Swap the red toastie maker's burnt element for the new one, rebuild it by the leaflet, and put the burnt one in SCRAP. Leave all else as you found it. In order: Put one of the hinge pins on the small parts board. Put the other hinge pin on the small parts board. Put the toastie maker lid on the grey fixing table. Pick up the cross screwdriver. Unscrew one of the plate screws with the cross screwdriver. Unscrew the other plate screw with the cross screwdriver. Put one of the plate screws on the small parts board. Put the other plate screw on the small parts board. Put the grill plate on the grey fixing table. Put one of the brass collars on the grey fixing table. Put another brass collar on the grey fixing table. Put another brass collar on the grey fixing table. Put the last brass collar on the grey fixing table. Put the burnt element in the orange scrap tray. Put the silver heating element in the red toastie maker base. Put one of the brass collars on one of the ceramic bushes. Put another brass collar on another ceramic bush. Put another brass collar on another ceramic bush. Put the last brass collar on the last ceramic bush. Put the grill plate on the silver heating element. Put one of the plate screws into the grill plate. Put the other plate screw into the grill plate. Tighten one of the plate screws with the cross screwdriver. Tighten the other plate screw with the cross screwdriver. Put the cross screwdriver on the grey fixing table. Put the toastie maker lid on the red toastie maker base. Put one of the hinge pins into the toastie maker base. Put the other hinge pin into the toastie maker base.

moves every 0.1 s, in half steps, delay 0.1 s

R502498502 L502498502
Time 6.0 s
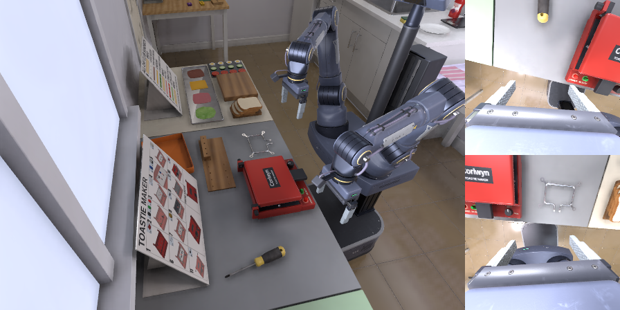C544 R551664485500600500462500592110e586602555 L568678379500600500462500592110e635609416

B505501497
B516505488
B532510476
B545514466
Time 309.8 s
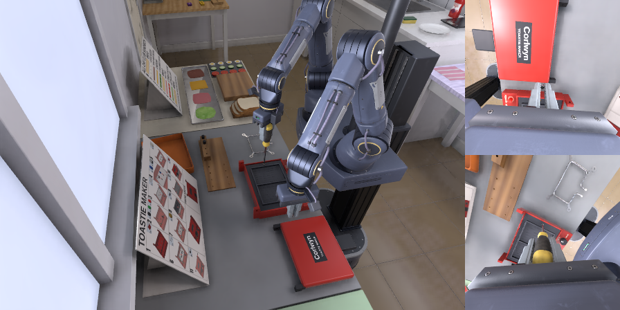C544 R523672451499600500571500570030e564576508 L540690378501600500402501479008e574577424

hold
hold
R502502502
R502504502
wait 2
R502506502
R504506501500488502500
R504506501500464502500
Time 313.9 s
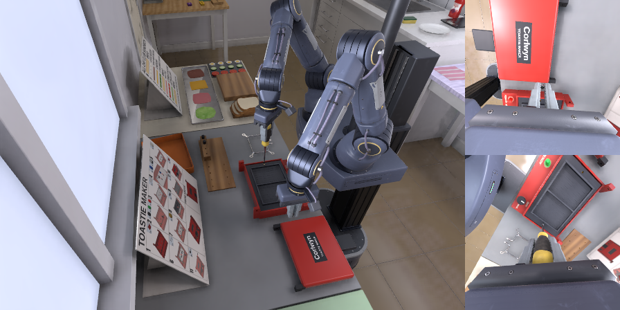C544 R524672451501600499450500413030e539585523 L540690378501600500402501479008e574577424

R501506504500438500500
R501506504500438500500
R502508502502440500500
R502506502502438500500
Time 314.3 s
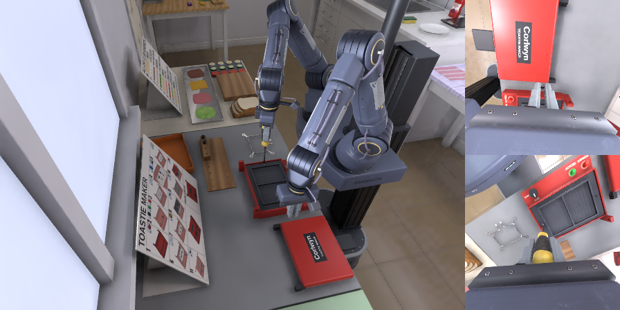C544 R524672452501600500491500400030e536587524 L540690378501600500402501479008e574577424

R501506504500438500500
R501506504500438500500
R501508504500436500500
R502506502502438500500
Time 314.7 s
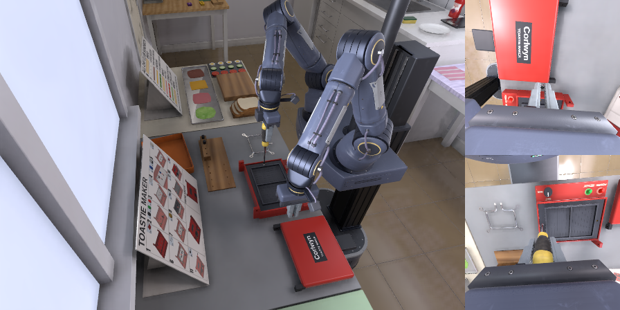C544 R524672451501600500534500406030e533589525 L540690378501600500402501479008e574577424

R502506502502438500500
R501506506500438500500
R501502504500452500500
R501496504500480500500
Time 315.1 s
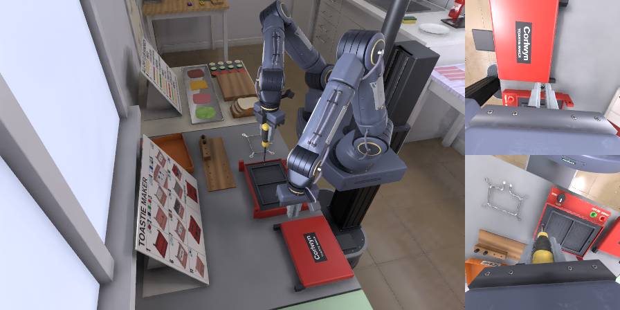C544 R524672451500600500570500429030e531592526 L540690378501600500402501479008e574577424

R502496502502500500500
R502496500502508500500
R502496500502508500500
hold
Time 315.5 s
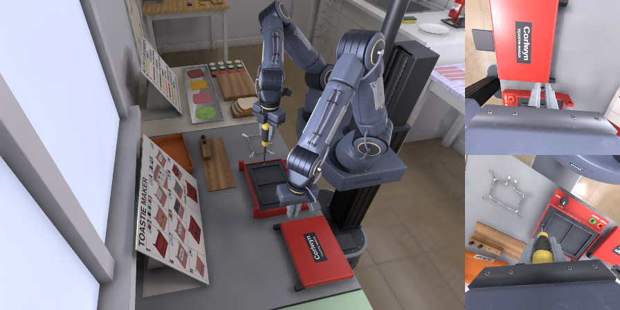C544 R524671451500600501571501429030e531592525 L540690378501600500402501479008e574577424

R502494502
R502492502
hold
hold
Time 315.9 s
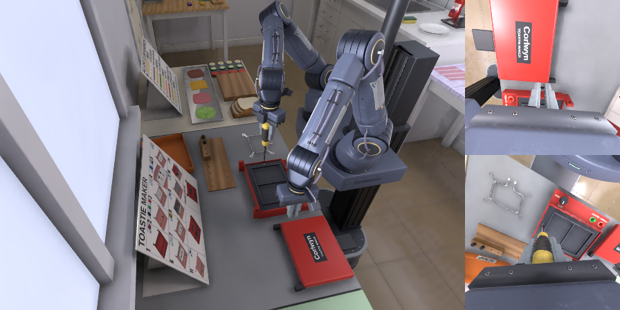C544 R523670451500600502570501428029e531591526 L540690378501600500402501479008e574577424

hold
hold
R502498502
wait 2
R502498502500520500500
R502498500500556500500
R502498502498586500500
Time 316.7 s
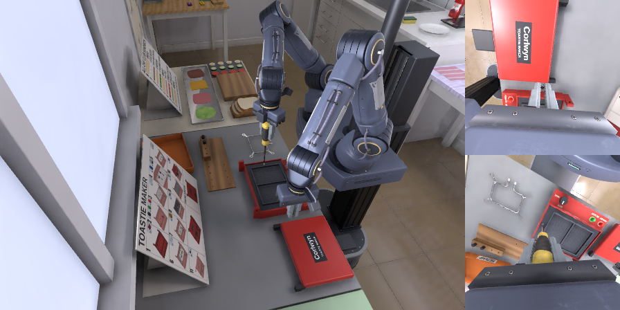C544 R523670451501600502563501422030e532590525 L540690378501600500402501479008e574577424

R500498502500594500500
R500498502500598500500
R502498500500596500500
R502498500500598500500
